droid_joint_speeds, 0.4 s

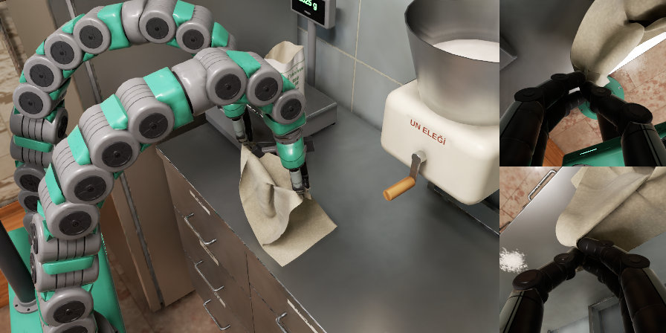R joints -5 6 1 16 -5 30 -62, 614 -201 1158, 15 -6 -99, 41 91 1, 0, tips 0 -6 147, 12 4 148, -12 6 148. L joints -29 6 5 16 -9 30 90, 567 16 1157, 14 -8 -99, -41 -91 1, 0, tips 0 6 147, 12 -5 148, -12 -4 148. Camera 243 -952 1966, 24 71 -66, 92 -38 -6

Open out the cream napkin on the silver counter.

[-0.06, -0.12, 0.03, 0.03, -0.19, -0.01, -0.67, 1.00, 0.000, 0.000, 0.000, 0.000, 0.000, 0.000, 0.000, 0.000, 0.000, 0.09, -0.11, -0.09, 0.02, 0.21, -0.01, 0.67, 1.00, 0.000, 0.000, 0.000, 0.000, 0.000, 0.000, 0.000, 0.000, 0.000]
